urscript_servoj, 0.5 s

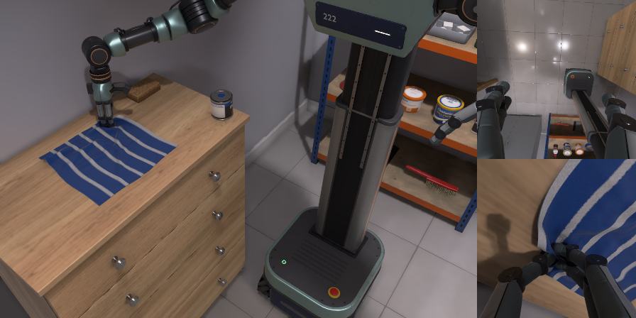R joints 18 49 57 49 -80 -65, 464 -622 23, 9 2 -100, 75 65 8, 0, tips 0 -9 145, 12 3 146, -12 3 147. L joints -7 141 118 -45 62 -70, 412 361 376, 0 0 -100, 0 -100 0, 126, tips 0 75 145, 12 -74 147, -12 -74 147. Torso joints 900. Camera 1059 356 854, -58 -45 -68, -60 80 -1
servoj([0.3092, 0.8473, 0.9953, 0.8529, -1.4023, -1.1408]) # right
rq_move(255) # right
set_thumb([0.000, -0.009, 0.145]) # right
set_index([0.012, 0.003, 0.146]) # right
set_middle([-0.012, 0.003, 0.147]) # right
servoj([-0.1266, 2.4644, 2.0638, -0.7857, 1.0739, -1.2267]) # left
rq_move(0) # left
set_thumb([0.000, 0.075, 0.145]) # left
set_index([0.012, -0.074, 0.147]) # left
set_middle([-0.012, -0.074, 0.147]) # left
set_torso([0.900])

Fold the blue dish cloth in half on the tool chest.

servoj([0.1480, 0.8977, 1.3066, 0.9903, -1.1887, -1.0696]) # right
set_thumb([0.000, 0.009, 0.136]) # right
set_index([0.012, -0.010, 0.140]) # right
set_middle([-0.012, -0.012, 0.139]) # right
servoj([-0.1307, 2.4681, 2.0612, -0.7823, 1.0711, -1.2294]) # left
